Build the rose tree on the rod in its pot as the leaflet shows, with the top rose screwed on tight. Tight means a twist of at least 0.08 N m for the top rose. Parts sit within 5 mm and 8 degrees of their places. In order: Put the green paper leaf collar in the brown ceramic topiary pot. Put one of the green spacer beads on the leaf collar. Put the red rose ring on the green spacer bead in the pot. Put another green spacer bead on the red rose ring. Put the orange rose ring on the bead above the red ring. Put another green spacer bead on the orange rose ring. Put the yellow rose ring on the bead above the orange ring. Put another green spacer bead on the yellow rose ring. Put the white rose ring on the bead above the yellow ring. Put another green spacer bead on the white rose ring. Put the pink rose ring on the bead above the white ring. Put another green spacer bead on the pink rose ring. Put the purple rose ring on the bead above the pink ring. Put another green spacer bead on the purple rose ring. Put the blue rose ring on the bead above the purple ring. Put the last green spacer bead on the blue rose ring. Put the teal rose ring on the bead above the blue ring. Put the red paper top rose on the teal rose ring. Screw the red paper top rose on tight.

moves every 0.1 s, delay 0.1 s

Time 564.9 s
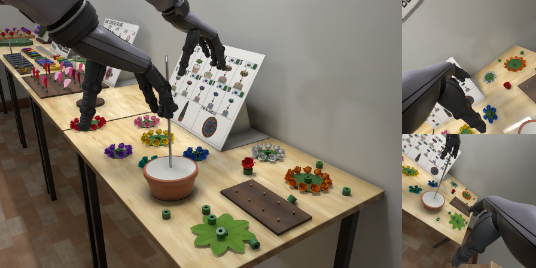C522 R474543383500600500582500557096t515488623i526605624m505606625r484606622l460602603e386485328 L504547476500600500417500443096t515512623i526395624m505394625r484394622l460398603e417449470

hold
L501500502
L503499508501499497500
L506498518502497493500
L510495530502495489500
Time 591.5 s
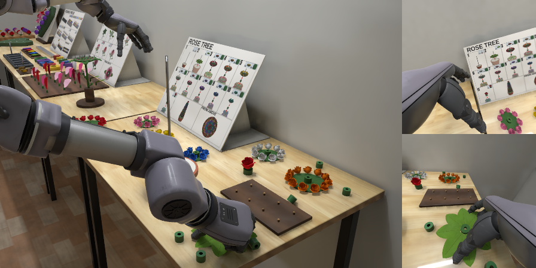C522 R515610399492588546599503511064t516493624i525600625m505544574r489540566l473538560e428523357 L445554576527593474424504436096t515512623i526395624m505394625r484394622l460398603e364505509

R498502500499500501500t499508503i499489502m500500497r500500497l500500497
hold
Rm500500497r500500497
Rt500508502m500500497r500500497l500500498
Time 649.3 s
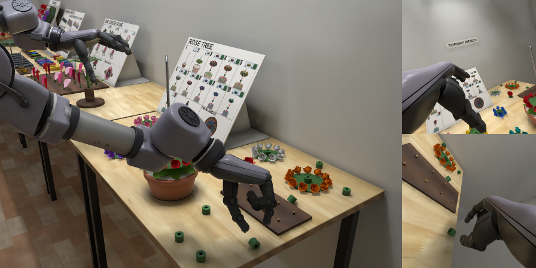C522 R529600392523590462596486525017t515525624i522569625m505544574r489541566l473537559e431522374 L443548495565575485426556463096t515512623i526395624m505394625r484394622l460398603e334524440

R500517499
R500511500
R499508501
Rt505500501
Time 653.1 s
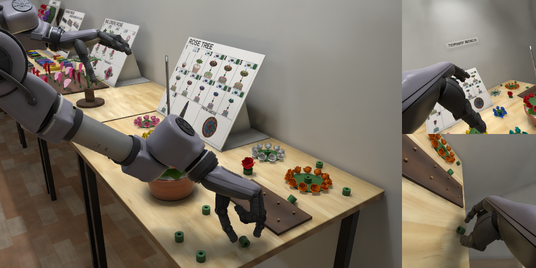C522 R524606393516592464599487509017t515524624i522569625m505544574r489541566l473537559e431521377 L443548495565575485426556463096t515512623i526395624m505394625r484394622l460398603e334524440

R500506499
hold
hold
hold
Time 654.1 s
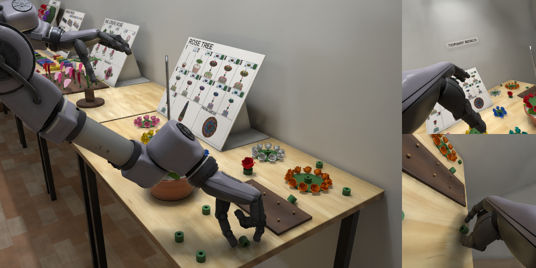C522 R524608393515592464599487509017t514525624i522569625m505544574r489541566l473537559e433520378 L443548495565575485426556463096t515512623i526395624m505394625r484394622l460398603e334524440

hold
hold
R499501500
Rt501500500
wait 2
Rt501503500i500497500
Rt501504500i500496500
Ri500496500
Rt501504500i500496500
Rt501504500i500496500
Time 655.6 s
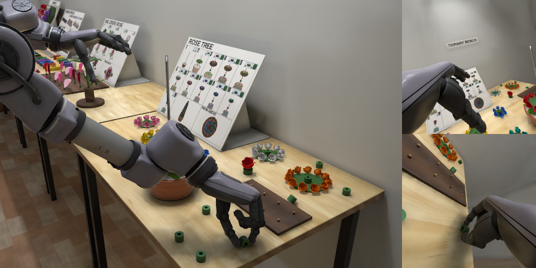C522 R524608394515592465599487509006t515531625i521559626m505544574r489541566l473537559e433520378 L443548495565575485426556463096t515512623i526395624m505394625r484394622l460398603e334524440

Rt501503499i500497499
Rt501507498i499494497m500500498r500500499l500501499
Rt502511496i499490495m500500497r500500497l500500497
Rm500500497
Rt501508498i499493498m500500497r500500497l500500498
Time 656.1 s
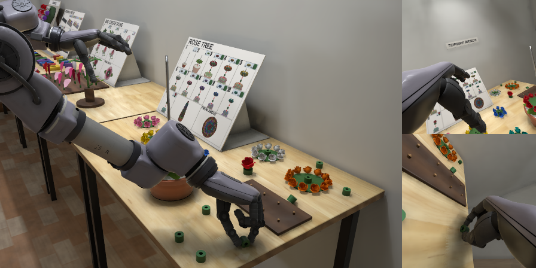C522 R524608394516592465599487509000t514535623i521556624m505544571r489541563l473537557e433520378 L443548495565575485426556463096t515512623i526395624m505394625r484394622l460398603e334524440

Rt502504499i500495499m500500497r500500497l500500498
Rm500500497
Rm500500497r500501498l500501498
hold
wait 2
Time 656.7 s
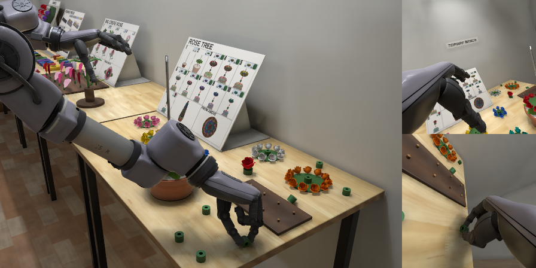C522 R524608394516592465599487509001t514534623i521557625m505544567r488542560l473539554e433520378 L443548495565575485426556463096t515512623i526395624m505394625r484394622l460398603e334524440

R499498499
R499495499
R499492500
R500489500
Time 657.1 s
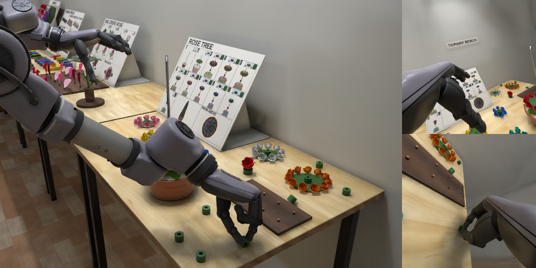C522 R524606393516592465599487509000t516537623i521553624m505544567r488542560l473539554e431521377 L443548495565575485426556463096t515512623i526395624m505394625r484394622l460398603e334525440

R500487500t500503500
R501485500t500503499i500498499r500500499
R501490500t499495502i500505502m500500508r500498506l500499506
Rt499498502i500502502
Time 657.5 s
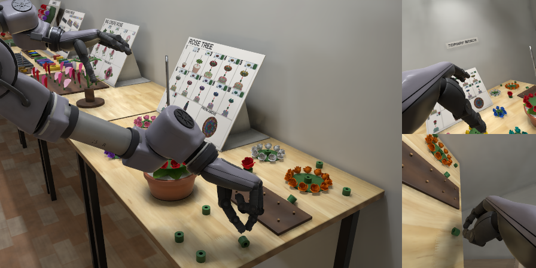C522 R524600393516592465599487509000t516538622i521553623m505543568r489541560l473538555e428523375 L443548495565575485426556463096t515512623i526395624m505394625r484394622l460398603e334525440

Rt499500502m500500506r500499506
R500500501t500504501i500497501l500500501
Rt500505500i499496500
Rt500506500i499496500
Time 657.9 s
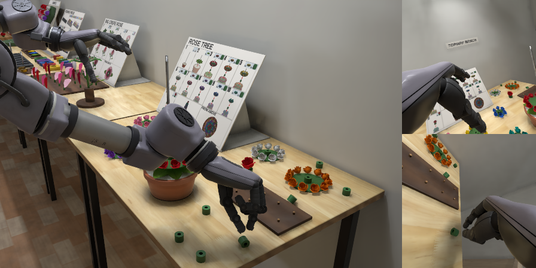C522 R524600393516592465599487509000t515539625i521553626m505543574r489540566l473538560e428523376 L443548495565575485426556463096t515512623i526395624m505394625r484394622l460398603e334525440

Rt500502500i500500501
Rt499490502i501514503
Rt500475503i503528503
Rt501459500i505546499
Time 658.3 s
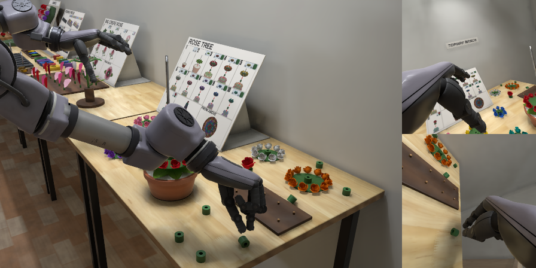C522 R524600393516592465599487509017t514525628i522571629m505543574r489540566l473538560e428523376 L443548495565575485426556463096t515512623i526395624m505394625r484394622l460398603e334524440

Rt502464498
Rt500470495
Ri502514496
hold
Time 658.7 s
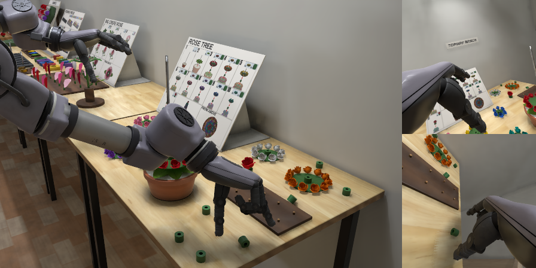C522 R524600393516592465599487509065t515491624i525597627m505543574r489540566l473538560e428523376 L443548495565575485426556463096t515512623i526395624m505394625r484394622l460398603e334524440

Rt500497499i501508498
hold
R500500499502500501500t500507501i500499500
R500502498507498504500t500511502i499493501
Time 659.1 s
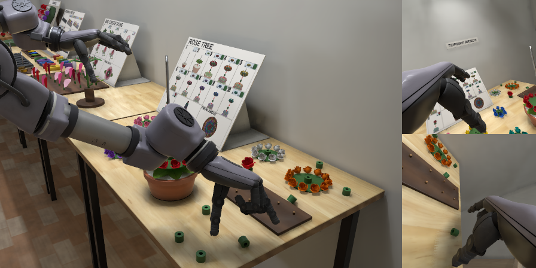C522 R524600393515593466599487509069t515489623i526604625m505543574r489540566l473538560e427523375 L443548495565575485426556463096t515512623i526395624m505394625r484394622l460398603e334524440

R500504497512497507500t500513501i499490500
R501505496514496508500t500512497i499490500
R501505496515496508500t500511492i499491497
R501504497515496507500t500510487i499490492
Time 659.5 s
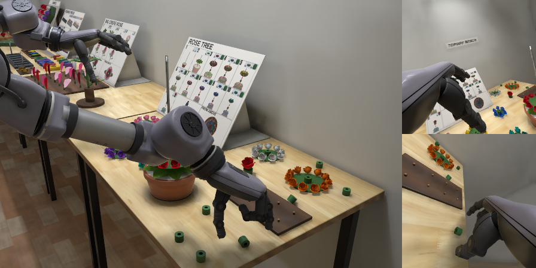C522 R524603393506599485599496513045t515506621i524590625m505543574r489540566l473538560e428523370 L443548495565575485426556463096t515512623i526395624m505394625r484394622l460398603e334525440

R501504498514497507500t500510487i499490488
R501505499508498504500t500510491i499491487
R501505500503499502500t500510496i499491492
R500505500i499491496
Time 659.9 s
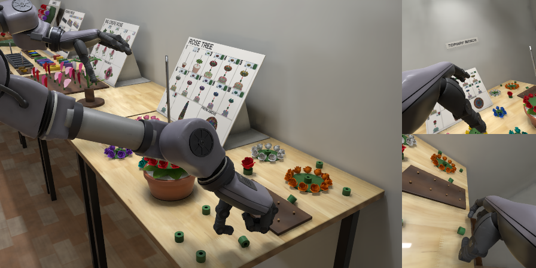C522 R524605393499600499599501517024t515521608i523575610m505543574r489540566l473538560e430522366 L443548495565575485426556463096t515512623i526395624m505394625r484394622l460398603e334525440

R501505500501500500500i500497499
R500506500t501503500i500497500
R500505499t500499500i500499500
Rt501503499i500494498m500500498r500500498l500500499
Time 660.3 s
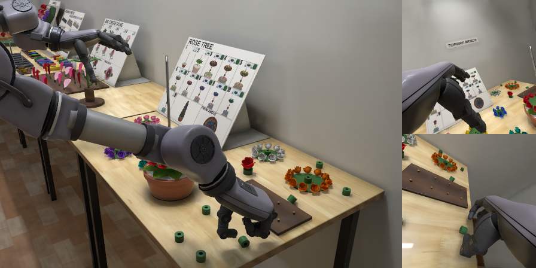C522 R524607393499600500599501517019t516524608i523571610m505543574r489540566l473538560e432522367 L443548495565575485426556463096t515512623i526395624m505394625r484394622l460398603e334524440

Rt500498500i500498500m500501500r500500499l500500499
R500500500t500499500i500499500m500500501l500500501
Rt500506499i499495499m500500499r500500499l500500499
R500502500t500501500i500500501m500499500r500500501l500500501
R500506500i500501501
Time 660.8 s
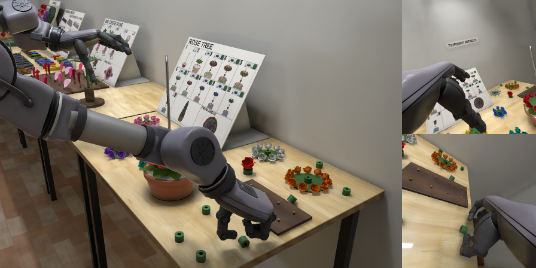C522 R524608392499600500599501517013t516527607i523566609m505543573r489540565l473538559e432522368 L443548495565575485426556463096t515512623i526395624m505394625r484394622l460398603e334524440

R499509500m500500501l500500501
R499509500i500501500
R500507500
R500505500
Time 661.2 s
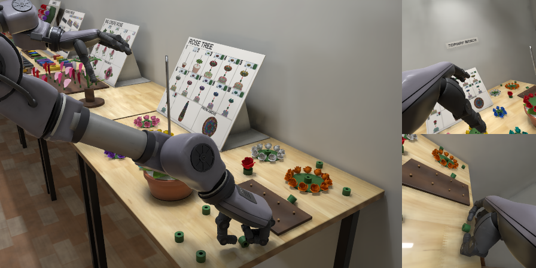C522 R524611392499600500599501517017t516524608i523568610m505543574r489540566l473538560e434521370 L443548495565575485426556463096t515512623i526395624m505394625r484394622l460398603e334524440

R501505500
R500506500
R500505501
R499504500
